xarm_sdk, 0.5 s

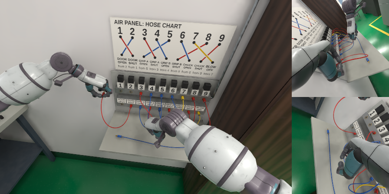R 694 36 93, 20 -14 -97, 33 94 -6, 3, tips 24 42 133, 27 75 136, 8 54 93. L 677 360 240, 22 -2 -98, -49 86 -13, 0, tips 25 -45 134, 27 -71 136, 9 -55 79. Base. Camera 276 -102 708, 70 35 -63, 48 -88 4
right.set_servo_cartesian([693.9, 35.6, 92.7, -176.4, 13.8, 161.4])
right.set_gripper_position(18)
right.move_thumb(24.0, 41.7, 133.4)
right.move_index(26.6, 75.3, 135.7)
right.move_middle(8.3, 54.1, 92.8)
left.set_servo_cartesian([676.8, 359.5, 240.2, -172.6, 10.1, -148.9])
left.set_gripper_position(0)
left.move_thumb(25.0, -44.7, 133.9)
left.move_index(27.1, -71.4, 135.7)
left.move_middle(8.9, -55.4, 78.6)
base.move(0.0, 0.0, 0.0)

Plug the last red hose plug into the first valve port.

right.set_servo_cartesian([720.6, -63.9, 68.3, -181.2, 12.8, 139.2])
right.set_gripper_position(20)
right.move_thumb(23.9, 41.8, 133.4)
right.move_index(26.6, 75.0, 135.7)
right.move_middle(8.0, 54.2, 92.6)
left.set_servo_cartesian([728.1, 306.0, 242.8, -172.9, 8.8, -149.0])
left.move_thumb(25.1, -52.7, 130.1)
left.move_index(28.9, -61.8, 130.5)
left.move_middle(8.8, -55.5, 78.5)
base.move(0.1, 0.1, 0.0)
